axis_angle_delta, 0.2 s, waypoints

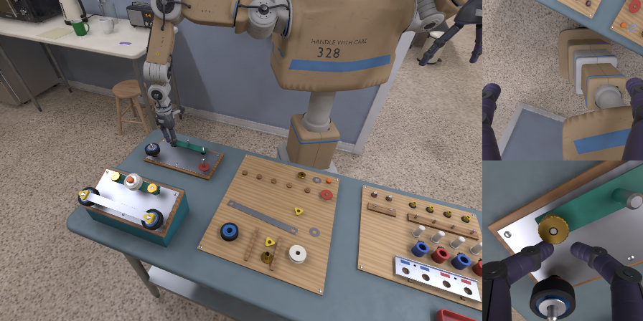R 67 -648 934, 3 -3 -100, 83 55 1, 16, tips 0 -17 145, 0 16 145. L 283 201 1341, 0 0 -100, 0 -100 0, 126, tips 0 75 146, 0 -74 147. Base. Camera 915 -449 1653, -70 8 -71, 11 99 0

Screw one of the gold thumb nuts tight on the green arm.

right position: -0.4 0.2 -0.1; rotation: 0.01 0.01 -1.00 4.0; gripper: 4.6; thumb: 0.0 -1.8 0.1; index: 0.0 1.3 0.1
left position: -0.1 0.0 0.0; rotation: 0.35 -0.91 -0.22 0.1
base: 0.0 0.0 0.0
